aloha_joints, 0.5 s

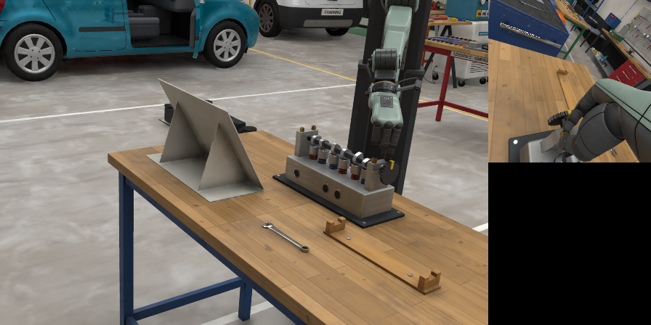R joints 4 35 91 7 -89 -9, 761 3 1044, 0 1 -100, 99 13 0, 0, tips 18 42 148, 22 68 149, 8 53 77, -14 51 68. Torso joints 703. Base. Camera 2314 -58 1549, -92 -20 -35, -23 97 7
[0.061, 0.608, 1.582, 0.125, -1.556, -0.149, 0.00, 0.018, 0.042, 0.148, 0.022, 0.068, 0.149, 0.008, 0.053, 0.077, -0.014, 0.051, 0.068, 0.703, 0.000, 0.000, 0.000]

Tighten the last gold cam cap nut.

[-0.067, 0.609, 1.584, -0.286, -1.604, 0.395, 0.00, 0.024, 0.060, 0.142, 0.025, 0.054, 0.144, 0.008, 0.054, 0.076, -0.014, 0.052, 0.067, 0.703, 0.000, 0.000, 0.000]
